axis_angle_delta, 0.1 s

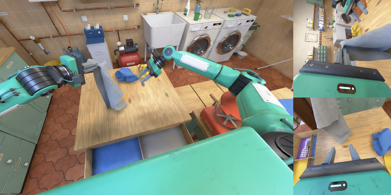R 624 -134 1021, 1 77 -64, 100 -3 -2, 46. L 600 84 1173, 67 -67 -31, -22 21 -95, 4. Base. Camera 128 -21 1476, 60 -17 -78, -28 -96 0

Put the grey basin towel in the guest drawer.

right position: 0.2 0.9 0.2; rotation: 0.99 -0.09 0.12 8.7
left position: 0.0 0.0 0.0; gripper: 0.0
base: 0.0 0.0 0.0
